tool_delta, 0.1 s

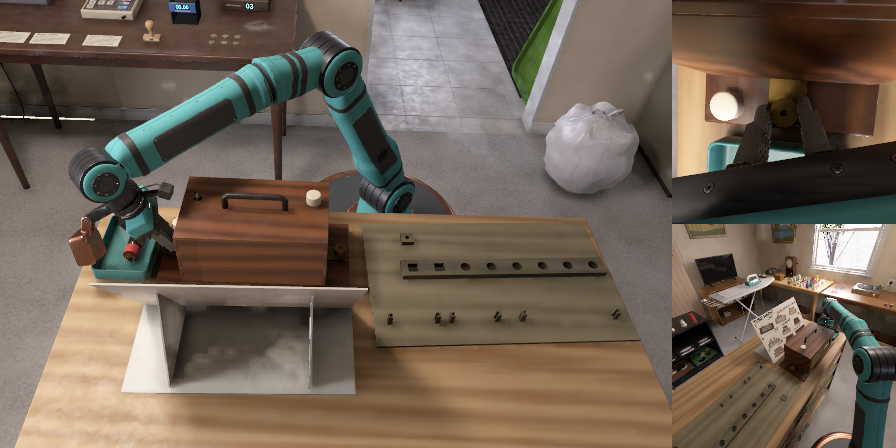R -302 906 805, 43 89 12, 27 -1 -96, 27. Camera 954, 4 72 69, 100 -5 0

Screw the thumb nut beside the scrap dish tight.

R501498501463500574490
